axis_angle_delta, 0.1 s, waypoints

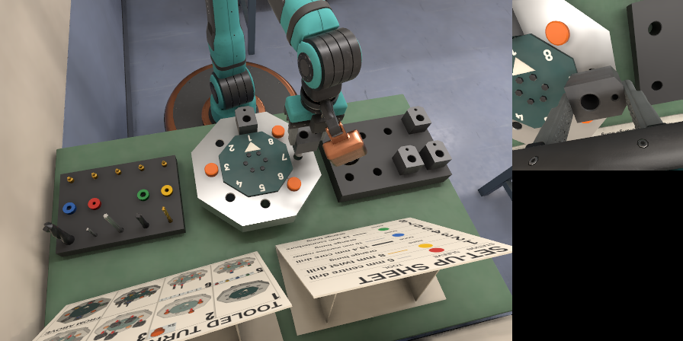R 492 176 157, 0 0 -100, -18 98 0, 58. Camera 905 34 777, -47 4 -88, 3 100 3

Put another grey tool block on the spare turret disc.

position: 0.1 -0.2 -0.1; rotation: -0.25 -0.17 0.95 0.9; gripper: 4.8
